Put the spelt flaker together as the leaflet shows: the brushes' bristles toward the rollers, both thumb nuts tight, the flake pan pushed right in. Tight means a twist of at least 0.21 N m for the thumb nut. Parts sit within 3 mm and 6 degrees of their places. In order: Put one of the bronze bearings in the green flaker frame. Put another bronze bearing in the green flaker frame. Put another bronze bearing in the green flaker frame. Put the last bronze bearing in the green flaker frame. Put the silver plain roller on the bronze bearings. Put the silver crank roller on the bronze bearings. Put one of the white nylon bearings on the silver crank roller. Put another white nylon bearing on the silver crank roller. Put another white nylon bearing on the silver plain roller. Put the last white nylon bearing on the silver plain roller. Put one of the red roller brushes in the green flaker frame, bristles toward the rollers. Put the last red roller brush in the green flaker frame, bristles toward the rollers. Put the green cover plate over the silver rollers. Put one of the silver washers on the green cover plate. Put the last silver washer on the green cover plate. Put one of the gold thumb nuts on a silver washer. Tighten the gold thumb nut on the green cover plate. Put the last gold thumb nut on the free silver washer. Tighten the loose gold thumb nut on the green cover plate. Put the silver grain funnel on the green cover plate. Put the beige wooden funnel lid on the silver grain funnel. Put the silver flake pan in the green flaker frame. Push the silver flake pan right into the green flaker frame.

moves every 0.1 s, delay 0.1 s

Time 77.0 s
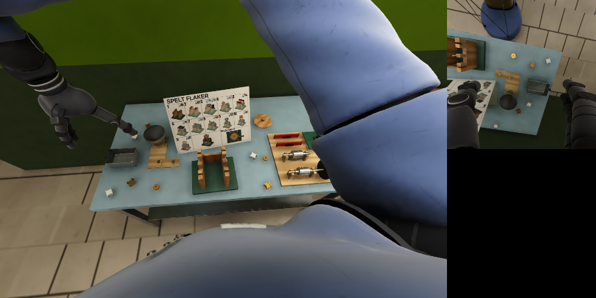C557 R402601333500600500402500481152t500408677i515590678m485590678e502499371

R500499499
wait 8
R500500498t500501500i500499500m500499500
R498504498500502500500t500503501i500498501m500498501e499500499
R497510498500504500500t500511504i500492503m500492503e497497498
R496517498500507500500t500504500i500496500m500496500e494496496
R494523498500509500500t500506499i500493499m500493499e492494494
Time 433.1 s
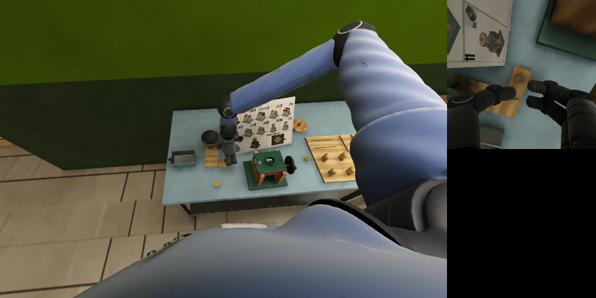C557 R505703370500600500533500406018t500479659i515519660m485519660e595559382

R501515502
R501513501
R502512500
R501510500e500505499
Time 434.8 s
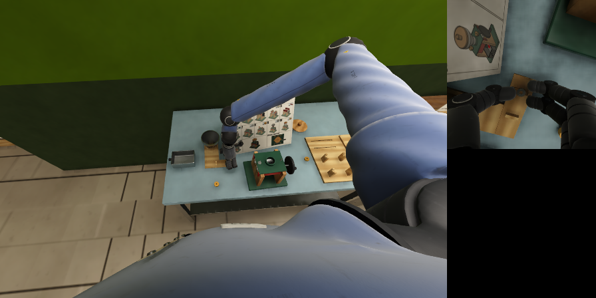C557 R506717372500600500533500406018t500479659i515519660m485519660e594568381

R498501499
R499501499
hold
hold
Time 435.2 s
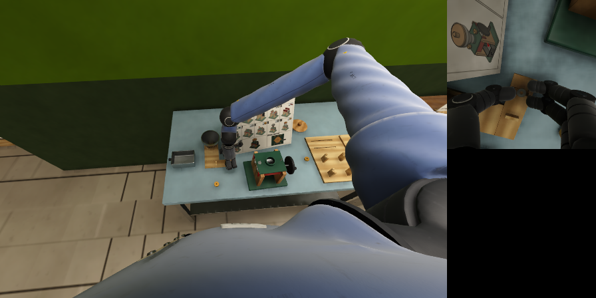C557 R506718372500600500533500406018t500479659i515519660m485519660e594569381

R499499499
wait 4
R499500499
hold
hold
R500500498
hold
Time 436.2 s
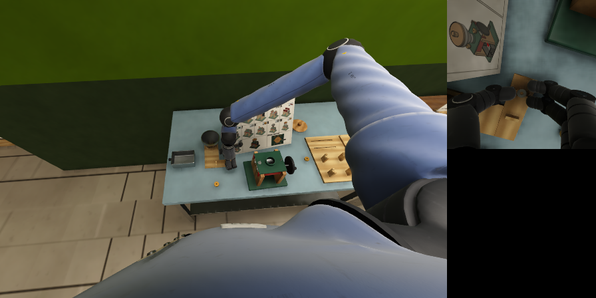C557 R505718372500600500533500406018t500479659i515519660m485519660e593569381

hold
R499499499
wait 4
R499500499
Rt500505500i500495500m500495500
hold
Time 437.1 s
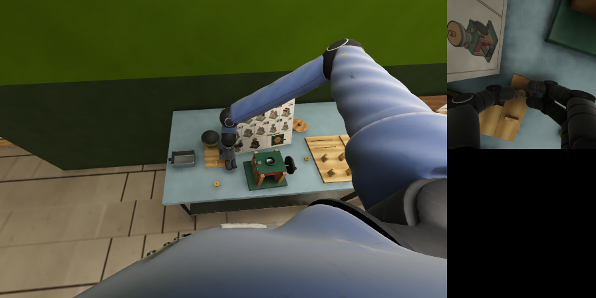C557 R506719372500600500533500406017t500479659i515519660m485519660e593570381

Rt500505500i500495500m500495500
Rt500504500i500495500m500495500
Rt500498500i500495500m500499500
Ri500495500
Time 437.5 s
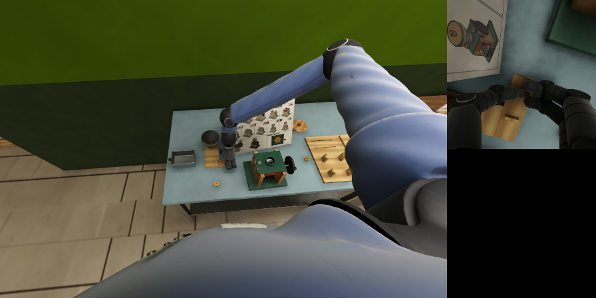C557 R505718372500600500533500406008t500484659i515513660m485515661e594570381

Ri500495500
Rt500502499i500500499m500498499
Rt500504499i500500499m500497499
Ri500500499
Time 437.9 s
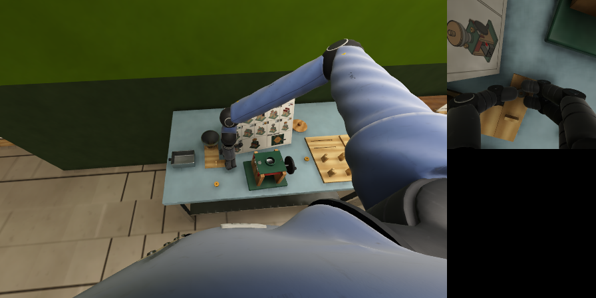C557 R505719372500600500533500406006t500483658i515509660m485514660e593570381

Rm500499500
Rm500499500
Rt500501500
hold
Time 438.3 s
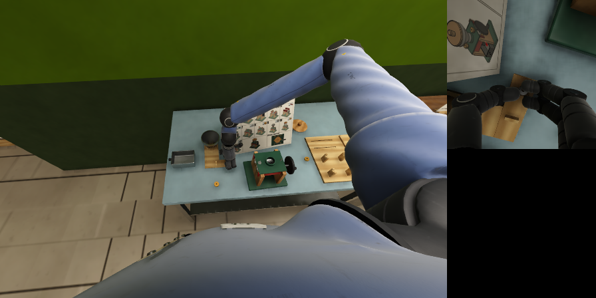C557 R505719371500600500533500406002t500486657i515509659m485512659e593570381

Rt500501500i500499500m500499500
Rt500501500
Rm500499500
Rt500501500i500499500m500499500
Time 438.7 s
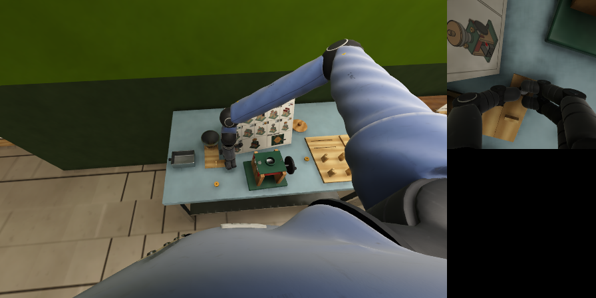C557 R505719371500600500533500406000t500487657i515508659m485511659e593570381

Rt500502500i500499500m500499500
Rm500499500
Ri500499500m500498500
Rt500501500i500498500
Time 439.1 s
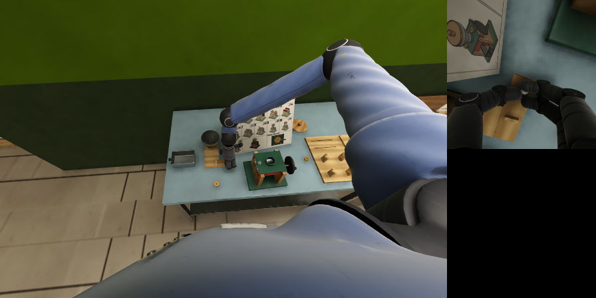C557 R505719371500600500533500406000t500489657i515507659m485510659e593570381

hold
Rt500501500m500499500
Rt500501500i500499500m500499500
Rt500501500m500499500
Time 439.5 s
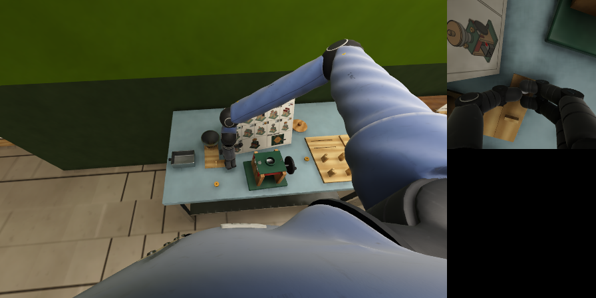C557 R505719371500600500533500406000t500490657i515506659m485509659e593570381

Rt500501500i500499500m500499500
Rm500499500
Rt500501500
Rm500499500
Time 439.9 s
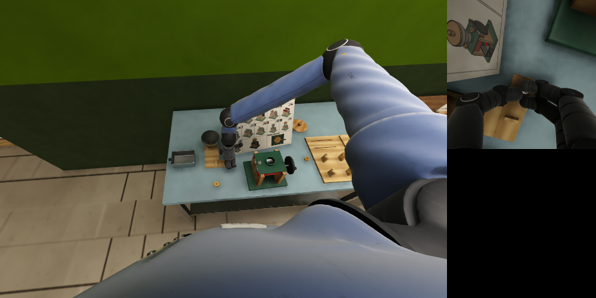C557 R505719371500600500533500406000t500490657i515505659m485508659e593570381

hold
R500498499i500499499
R499499499t500501499
R499499499
hold
Rt500501500
Ri500499500
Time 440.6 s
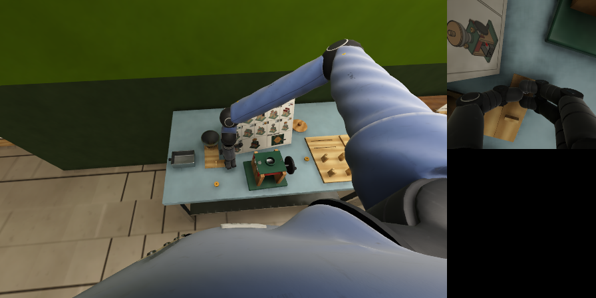C557 R506719371500600500533500406000t500491657i515505659m485507659e593570381

hold
R499496499
R499494499
R499493499t500499500i500501500m500501500
R499492499t500497501i500505501m500503501
R499492499t500489502i500513501m500511501
